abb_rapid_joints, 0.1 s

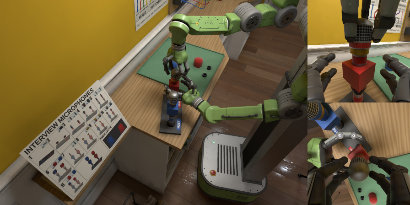R joints -28 -7 86 19 138 122 -162, 486 21 229, 0 0 -100, 85 -53 0, 43, tips 18 -30 147, 18 30 147, -18 30 146, -18 -30 146. L joints -3 -29 24 71 131 -49 -23, 483 24 160, 77 -64 0, -64 -77 0, 99, tips 18 58 147, 18 -57 147, -18 -57 147, -18 57 147. Torso joints 846. Base. Camera 435 830 946, 12 -64 -76, -98 -20 0
T_ROB_R: MoveAbsJ [-28.2,-6.7,86.2,19.3,137.8,122.4,-162.2], vmax, fine, tool0;
T_ROB_R: g_MoveTo 43.1;
T_ROB_R: Set_thumb [18.1,-29.5,146.5];
T_ROB_R: Set_index [18.4,29.5,146.6];
T_ROB_R: Set_middle [-18.4,29.6,146.5];
T_ROB_R: Set_ring [-18.4,-29.6,146.5];
T_ROB_L: MoveAbsJ [-3.4,-28.7,24.4,71.1,130.7,-49.1,-22.5], vmax, fine, tool0;
T_ROB_L: g_MoveTo 99.5;
T_ROB_L: Set_thumb [18.0,58.1,147.3];
T_ROB_L: Set_index [18.4,-57.4,147.1];
T_ROB_L: Set_middle [-18.4,-57.4,146.7];
T_ROB_L: Set_ring [-18.4,57.4,146.9];
Set_torso [846.0];
Set_base [0.0,0.0,0.0];

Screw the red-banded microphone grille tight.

T_ROB_R: MoveAbsJ [-28.3,-6.6,86.1,19.2,137.8,122.4,-162.6], vmax, fine, tool0;
T_ROB_R: g_MoveTo 42.9;
T_ROB_R: Set_thumb [18.1,-30.2,146.6];
T_ROB_R: Set_index [18.4,29.9,146.9];
T_ROB_R: Set_middle [-18.4,29.3,146.3];
T_ROB_R: Set_ring [-18.4,-29.2,146.4];
T_ROB_L: g_MoveTo 99.6;
T_ROB_L: Set_thumb [18.1,58.2,147.2];
T_ROB_L: Set_index [18.4,-57.7,147.0];
T_ROB_L: Set_middle [-18.4,-57.8,146.7];
T_ROB_L: Set_ring [-18.4,57.7,146.8];
Set_base [0.1,0.1,0.0];
